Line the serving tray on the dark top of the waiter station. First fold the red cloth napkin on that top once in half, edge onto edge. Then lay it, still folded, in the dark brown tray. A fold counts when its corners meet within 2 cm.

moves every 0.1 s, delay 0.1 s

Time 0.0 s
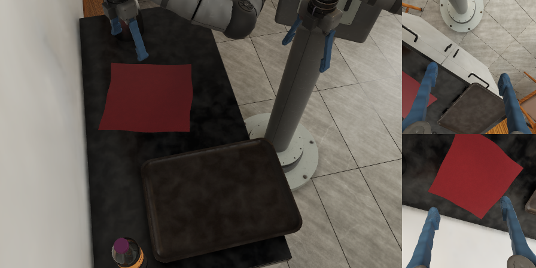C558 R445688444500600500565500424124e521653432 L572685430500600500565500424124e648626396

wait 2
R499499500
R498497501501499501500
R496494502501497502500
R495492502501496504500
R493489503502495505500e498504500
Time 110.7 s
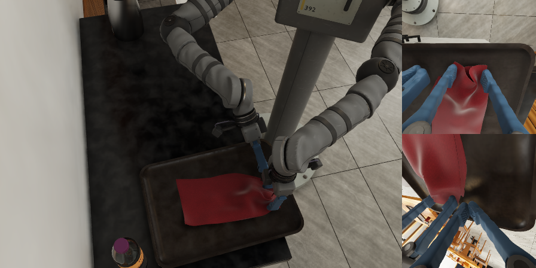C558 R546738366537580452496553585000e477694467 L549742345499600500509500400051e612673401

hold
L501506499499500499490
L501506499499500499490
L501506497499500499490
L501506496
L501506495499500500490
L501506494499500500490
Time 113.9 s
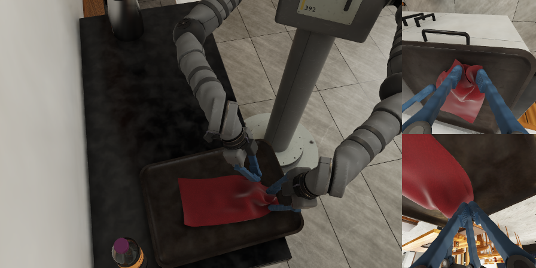C558 R538736356542588480539502592000e491685449 L549740343467593515507519402030e628679393

R497516496
R499508499 L500505501
R500504499
R499503500
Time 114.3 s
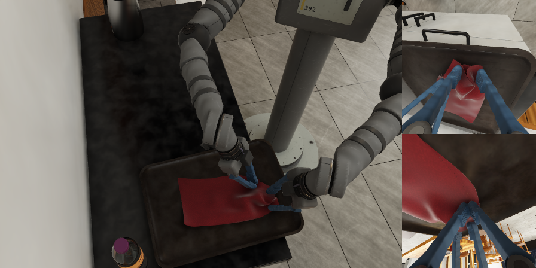C558 R537741355543588481541500591000e493687449 L549740343467593515506519402031e628679393

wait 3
R500504500 L500506501
R499506500
R497506502
R494506505
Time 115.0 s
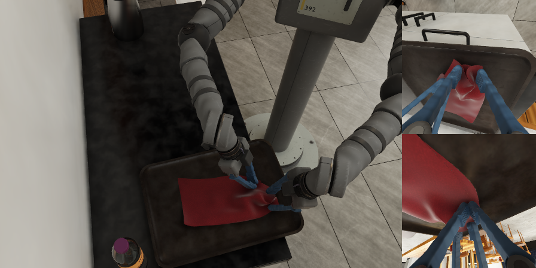C558 R536741355543588481541500591000e492687449 L549740343467593515506518402031e628679393

R491506508
R489505510
R488505510
R488505511
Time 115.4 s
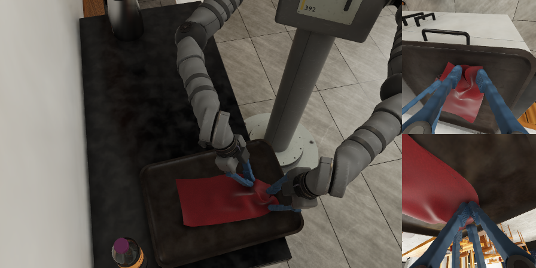C558 R533741357543588481541500591000e489687452 L549740343467593515506518402031e628679393

R488505511
R489505510
R491505507
R495505504
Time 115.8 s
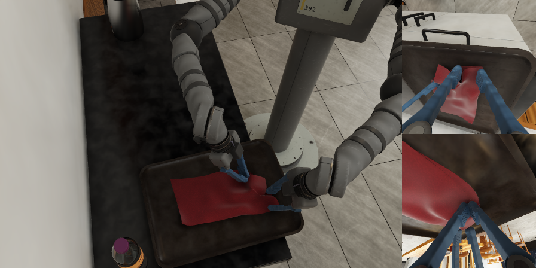C558 R530741360543588481541500591000e486688455 L549740343467593515506518402031e628679393

hold
hold
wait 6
R498505501495501503500
R497505502490501505500
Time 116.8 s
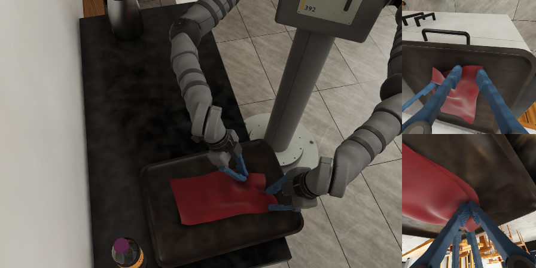C558 R530741361543588481541500591000e485688455 L549740343467593515506518402031e628679393

R496505503486500507500
R495505505485500507500
R494505506
R493505506
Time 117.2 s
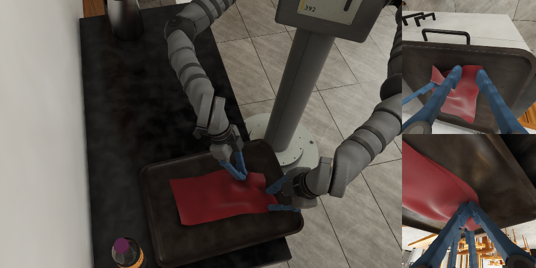C558 R529741362536587467540518590000e479691463 L549740343467593515506519402031e628679393

R493506506498500501500
R493506505
R494506505
hold
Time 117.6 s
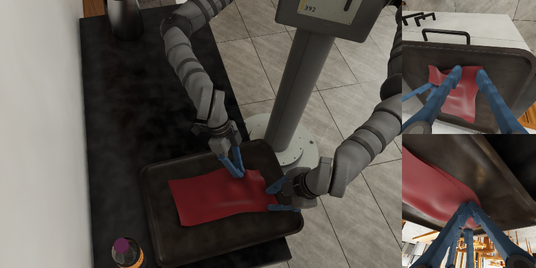C558 R526741363535586464540521589000e477691466 L549740343467593515506518402031e628679393

R498506502501500500500
R499506501
hold
hold
hold
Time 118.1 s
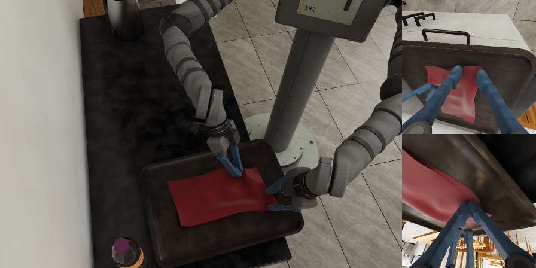C558 R526741364535586464540521589000e477691466 L549740343467593515506519402030e628679393

hold
L500499501501498497500
L499491503500495494525
L497486506498491490500
L495484508496489488540
L494490510496487486540
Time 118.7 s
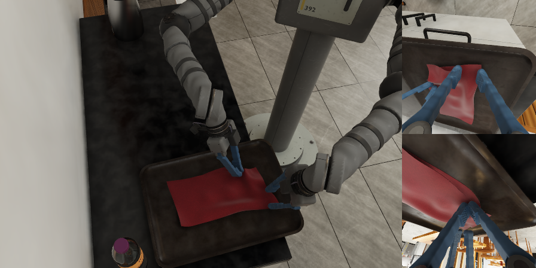C558 R526741364535586464540521589000e477691466 L549737344475596511516516403038e627676393

L493496510496486485540
L493502511496486485518
L493507510496486485500
L495513508496488487500
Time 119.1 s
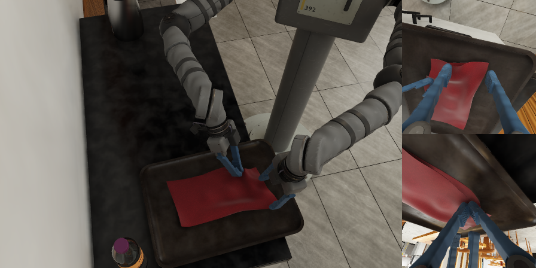C558 R526741364535586464540521589000e477691466 L546736348491599504534507406081e618673397

L496517506497491489500
L498517504498494493500
L499513502
L500509500
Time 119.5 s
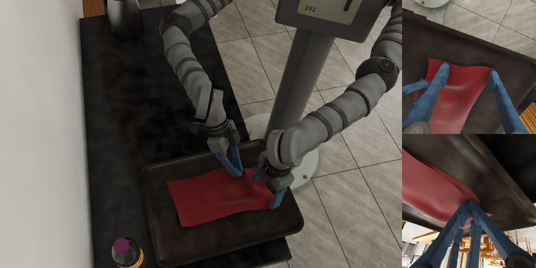C558 R526741364535586464540521589000e477691466 L545742350500600501543501410081e610673402

L500506499
hold
hold
hold
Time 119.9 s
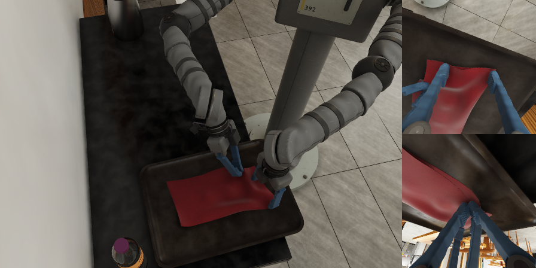C558 R526741364535586464540521589000e477691466 L545742350500600501543501410081e609673402

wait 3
L502506500500504500500
L504507501500508500500
L505507502500512500500
L506506502500514499500
L507506502501515500500
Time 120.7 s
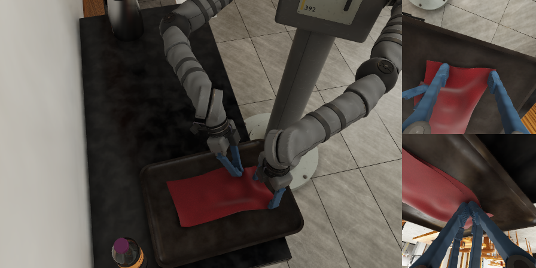C558 R526741364535586464540521589000e477691466 L546742350500600500534500406081e613674400

L506506502501514500500
L505506501500510500500
L503506501500506499500
hold
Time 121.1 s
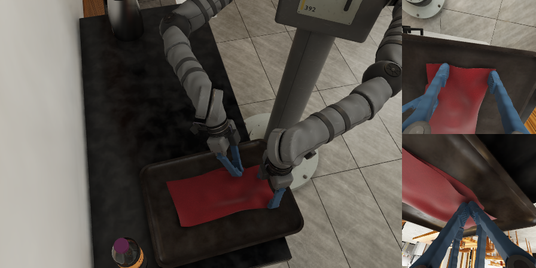C558 R526741364535586464540521589000e477691466 L547742350500600500521500402081e616674398

hold
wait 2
L501500500500500500500
L500494501500500501517
L498489504499498506500
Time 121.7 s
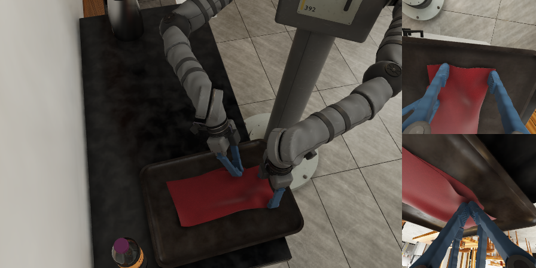C558 R526741364535586464540521589000e477691466 L548742351500600500520500402081e617674398

L495487507498496510526
L494493508497494514500e546520482
L493500508496494516500e545527486
L496503506497495512500
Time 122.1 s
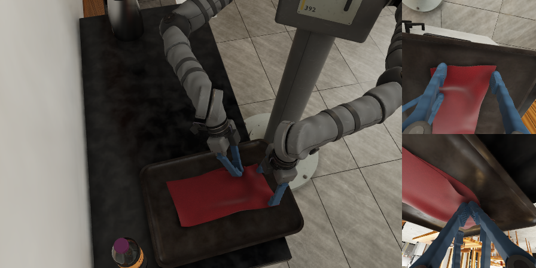C558 R526741364535586464540521589000e477691466 L546739353489599497525500403107e630678392

hold
L498500501
hold
hold
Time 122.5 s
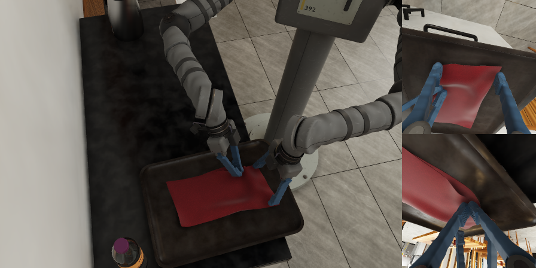C558 R526741364535586464540521589000e477691466 L545739354481598494528500404107e634681391

L500500500
hold
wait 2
R498498501501505499500
R497491501502510497500
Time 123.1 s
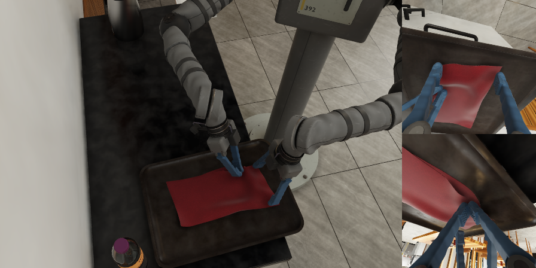C558 R526741364535587464543520588000e477691466 L545739354481598494528500404107e634681391

R495487501502516495500
R494487502502519494500
R493491502502521494500
R493496502502521494500
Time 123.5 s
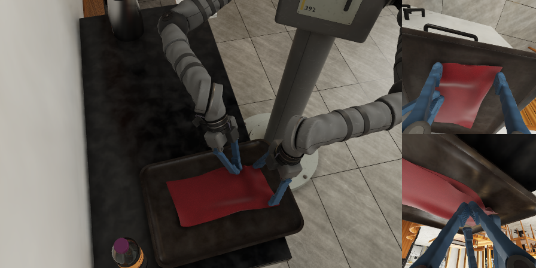C558 R524737364532585459560515579000e475692469 L545739354481598494528500404107e634681391

R493498502502522494500
R492500502502522494500
R493502502503522494500
R494504501503521494500
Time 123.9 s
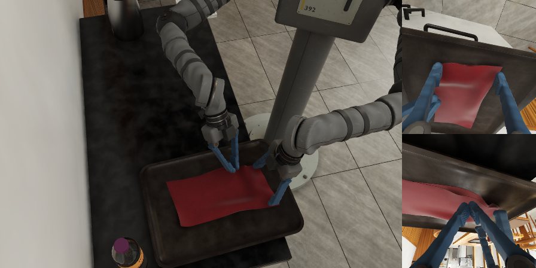C558 R521737365527584454579508561000e474694472 L545739354481598494528500404107e634681391

R496505501502521494500
R496506501502520494500
R498503501501515496500
hold
